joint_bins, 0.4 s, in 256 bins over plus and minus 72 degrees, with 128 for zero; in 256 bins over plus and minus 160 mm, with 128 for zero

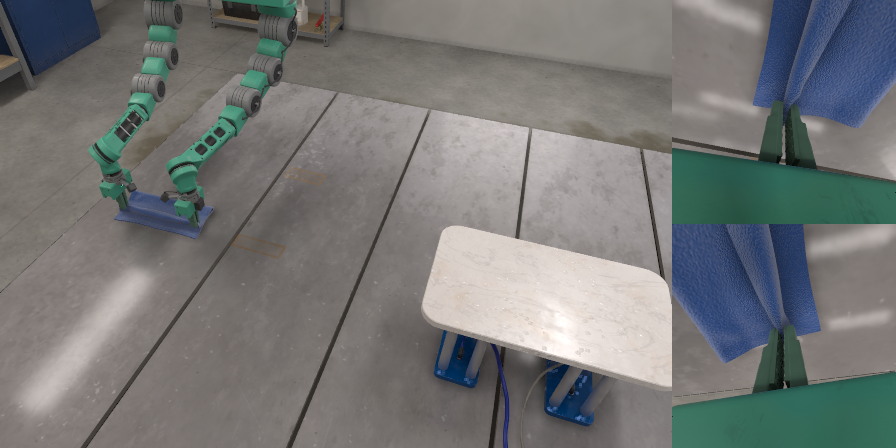R joints -8 38 18 34 36 -111 -46, 625 -143 23, 0 0 -100, 100 0 0, 5. L joints -8 44 16 28 34 -107 -48, 637 142 23, 0 0 -100, -100 0 0, 6. Torso joints 60. Base. Camera 1732 938 1224, -71 -19 -68, -27 96 2

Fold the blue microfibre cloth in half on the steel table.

128 134 122 123 125 134 125 11 128 132 124 125 126 133 126 11 128 128 128 128
